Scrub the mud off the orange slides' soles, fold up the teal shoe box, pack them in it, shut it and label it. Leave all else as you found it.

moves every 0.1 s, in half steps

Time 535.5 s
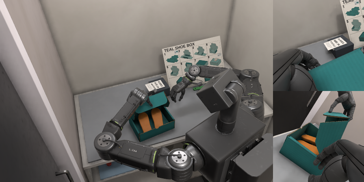C541 R540766528485597481409479464020t513523604i518556605m503556605r489556602l477557591e633724514 L497743505540590516539499408052t513494604i518429605m504429605r489428602l478428593e451711411

L513520469519500515500t498496500r500502499l498496497
L513520469521500516500l498495497
L513520469521500516500l499497498
L514520474518500513500m499502500l501501501
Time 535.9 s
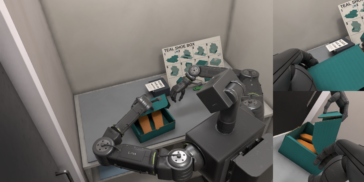C541 R540766528485597481409479464020t513523604i518556605m503556605r489556602l477557591e633724514 L498746501531591527539513409051t513491604i518429605m504428605r489428601l476424590e450714406

L512518478517500512500e496516484
L511514485512500508500t498499501r500503501l501503501
Lm500503501
L505506493i500502501
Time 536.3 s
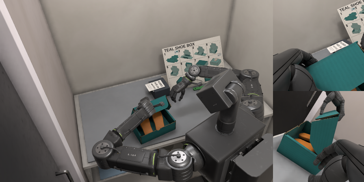C541 R540766528485597481409479464020t513523604i518556605m503556605r489556602l477557591e633724514 L499747499527591533538521410051t512491605i518428605m503427606r489428602l477427592e449716404

Lt499500500m500502500r500502500l500502500
Lt501493499i500505500r500501500l500505500
Lt501484498i500510499m501505499r500502500
R502498496t500497501i500503500m501503500r500503500l500503500 Lt502474494i499515498m501508498r500504500l500502500
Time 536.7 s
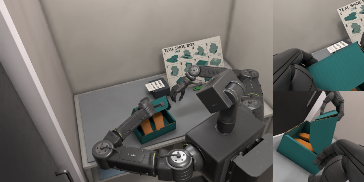C541 R540766528485597481409479464020t513523604i518556605m503556605r489556602l477557591e633724514 L500747499527591533538521410043t513486605i518430605m503429605r489428602l477431591e449716404

R500496489500504506500t500491501i500508500m501508500r500509500l500509500 L501502499500498500500t502470492i499518497m500510498r500506500l500503500
R499496479501510513500t500486500i500513500m500513500r500511501l500514500 L500500500500496500500t500485496i499512498m500505499r500504500
R499496466502516523500t500483500i500516500m500515500r500513501l500513500 L497500503500494500500t499495499i500513499m500508500
R497494456505518528500t500482500i500517500m500517500r500515500l500512499 L497500503500494500500t499502501i500509499r500502500l500501500
